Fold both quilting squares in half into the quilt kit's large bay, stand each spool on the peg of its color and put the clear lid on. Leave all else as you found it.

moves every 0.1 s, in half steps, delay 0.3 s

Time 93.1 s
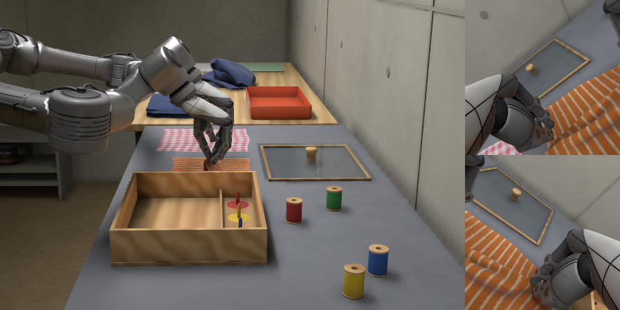C516 R490602600501600500600499498000t517543632i525550634m506551635r489551632e433561516 L491602643501600500400501501000t517457634i525444636m506446635r489445632e421573719

Rt501512495 Lt501492497i498505498m500502499
Rt501512495 Lt500499499i499502499m500499500
Rt501512495
Rt501512496 Li500502499
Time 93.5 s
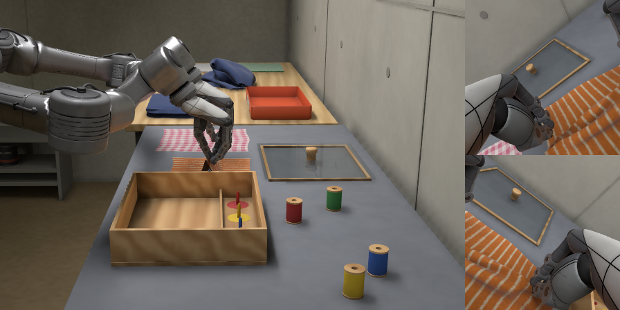C516 R490602600501600500600499498000t517543633i525550634m506551635r489551632e433561516 L491602643501600500400501501000t518454633i525445635m506447634r489445632e421573719

Rt501512496
Rt501512496 Lm500501500
Rt501512495
Rt501512495 Lt500498500
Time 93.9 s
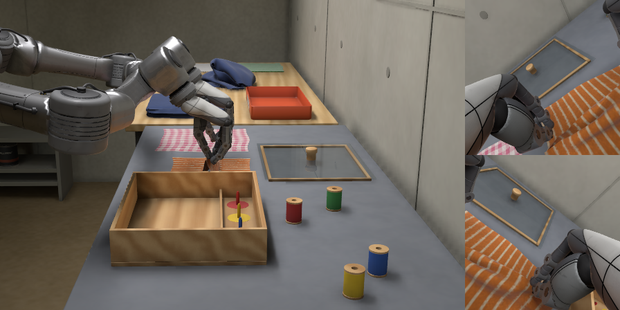C516 R490602600501600500600499498000t517543632i525550634m506551635r489551632e433561516 L491602643501600500400501501000t518456633i525445635m506446635r489445632e421573719

Rt501512495
Rt501512496
Rt501512496
Rt501512496
Rt501512496
Rt501512495
Rt501512495
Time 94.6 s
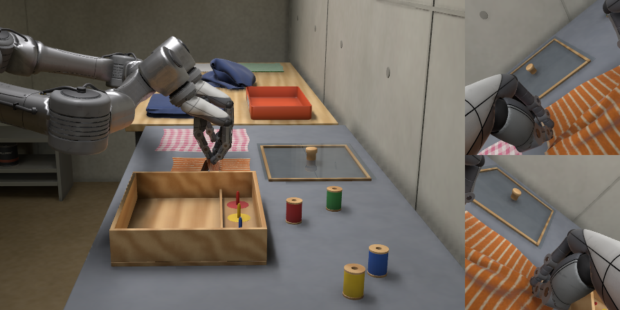C516 R490602600501600500600499498000t517543632i525551635m506551635r489551632e433561516 L491602643501600500400501501000t518456634i525445635m506446635r489445632e421573719

Rt501512495 Lt500497499i499503499
Rt501512495
Rt501512496
Rt501512496
Rt501512496
Rt501512496
Rt501512495
Rt501512495
Rt501512495
Rt501512496
Rt501512496
Rt501512496
Rt501512496
Rt501512495
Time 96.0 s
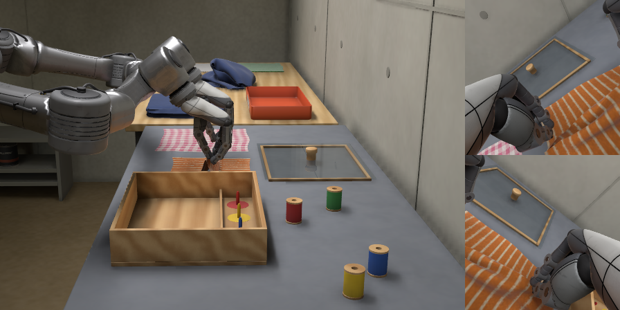C516 R490602600501600500600499498000t517543632i525551635m506551635r489551632e433561516 L491602643501600500400501501000t518456634i525445635m506446635r489445632e421573719

Rt501512495
Rt501512495
Rt501512496
Rt501512496
Rt501512496
